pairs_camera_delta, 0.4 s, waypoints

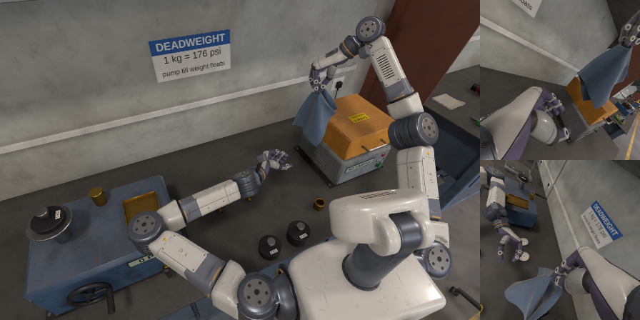R 274 -248 889, -1 70 71, -98 -16 15, 0, tips 15 44 124, 23 53 127, 4 51 125, -13 47 122, -27 49 109. L 175 3 964, 92 5 39, 25 70 -67, 32, tips 15 -24 124, 21 -70 126, 4 -70 125, -12 -71 122, -28 -73 109. Base. Camera 1854, 1 -70 -72

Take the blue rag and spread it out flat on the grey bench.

R: position x=+0 y=+0 z=-1 thumb thumb_x=+5 thumb_y=+37 thumb_z=-22 index index_x=-4 index_y=-26 index_z=-13 middle middle_x=+0 middle_y=-11 middle_z=-6 little little_x=+0 little_y=+0 little_z=+0 | L: position x=+103 y=-35 z=+26 rotation rx=+0.4 ry=+1.2 rz=-1.1 grip=+1 thumb thumb_x=+0 thumb_y=+0 thumb_z=+0 index index_x=+1 index_y=-1 index_z=+0 middle middle_x=+0 middle_y=+0 middle_z=+0 ring ring_x=+0 ring_y=+0 ring_z=+0 little little_x=+0 little_y=+0 little_z=+0 | base forward=+0 left=+0 turn_left=+0.0
